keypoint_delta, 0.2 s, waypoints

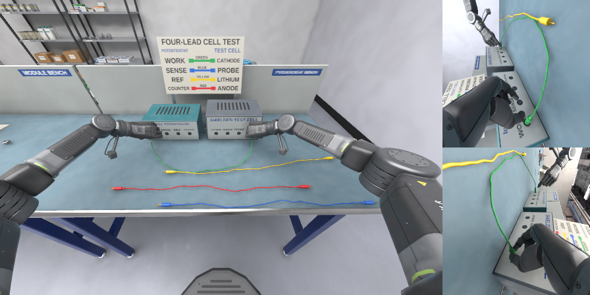R 154 472 594, -2 72 69, -100 0 -3, 0, tips 16 37 123, 16 57 124, 7 45 63, -10 43 56, -22 42 51. L -318 448 560, -1 70 71, -100 0 -1, 16, tips 15 -25 124, 15 -68 125, 7 -44 74, -10 -40 66, -22 -39 60. Base. Head 0 40. Camera 522, 0 68 73, 100 0 0

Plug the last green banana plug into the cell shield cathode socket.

R500501505501497502501497502t501523490i505477489m500500500r500499501l501500501 L499500501506500499497500499t500500500i500501500m499500500r500500499l500500500 B500500500 E502500
